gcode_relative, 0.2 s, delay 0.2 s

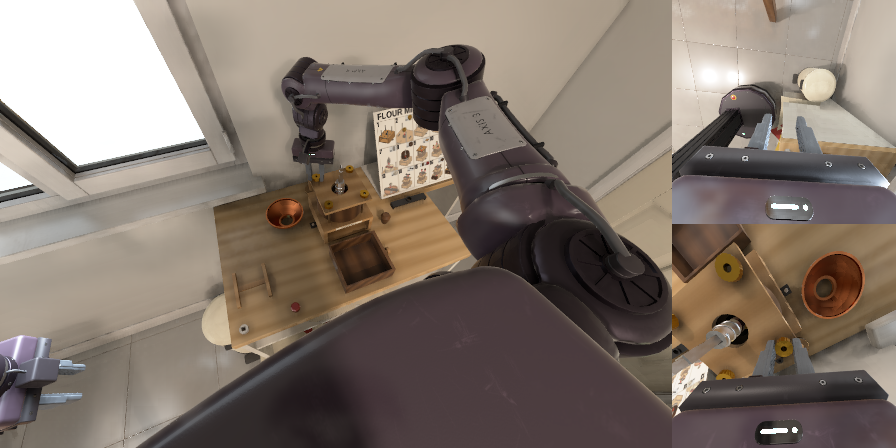R 602 -278 172, 0 0 -100, 62 78 0, 24. L 365 340 212, 1 0 -100, 98 -17 1, 35. Base. Head -33 56. Camera 117 -37 712, 47 -30 -83, -54 -84 0

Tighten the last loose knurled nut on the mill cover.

T1 G91 G1 X-0.2 Y-0.4 Z-0.1 A0.0 B0.0 C23.7 S37.3
T2 G91 G1 X-0.4 Y-0.1 Z0.2
